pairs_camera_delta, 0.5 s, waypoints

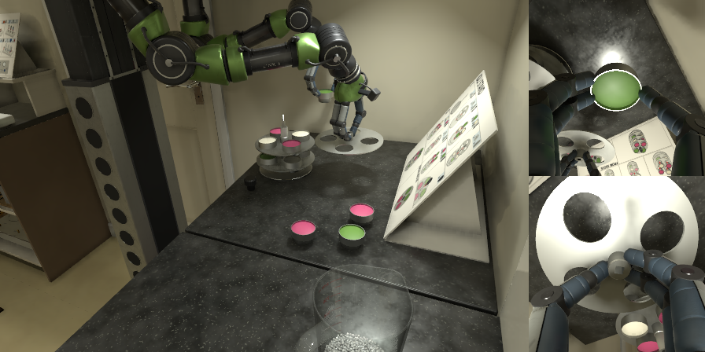R 219 -112 911, 8 88 47, -77 35 -53, 12, tips 0 -15 144, 12 16 146, -12 13 146. L 191 -273 1108, 11 91 40, 93 -24 28, 45, tips 0 32 145, 12 -30 146, -12 -30 146. Base. Camera 1353, -7 -88 -48

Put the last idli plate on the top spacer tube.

R: position x=-83 y=-82 z=+8 rotation rx=-2.1 ry=-17.9 rz=-9.0 grip=-12 thumb thumb_x=+0 thumb_y=+18 thumb_z=-8 index index_x=+0 index_y=-14 index_z=-5 middle middle_x=+0 middle_y=-15 middle_z=-6 | L: position x=+0 y=+0 z=+0 grip=-15 thumb thumb_x=+0 thumb_y=-12 thumb_z=-3 index index_x=+0 index_y=+9 index_z=-2 middle middle_x=+0 middle_y=+9 middle_z=-2 | base forward=+0 left=+0 turn_left=+0.0
